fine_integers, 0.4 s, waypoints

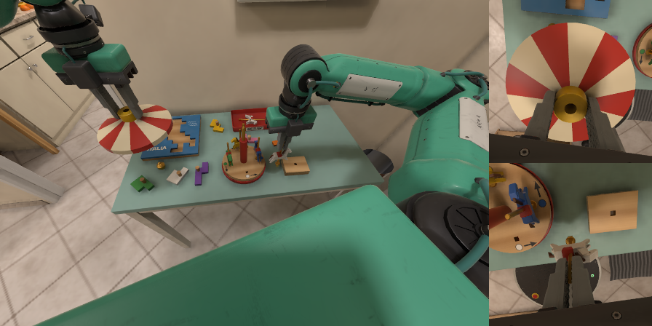R 387 -253 164, 0 0 -100, -22 -98 0, 5. L 501 102 298, 0 0 -100, -34 -94 0, 34. Camera 123 -28 520, 55 -22 -81, -37 -93 0
38723,-25273,16423,31193,-3471,-12,477,50060,10155,29753,30923,-5458,48,3440

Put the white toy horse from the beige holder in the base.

38785,-17485,16217,31267,-2742,-30,0,50039,10168,29696,30923,-5455,44,2450
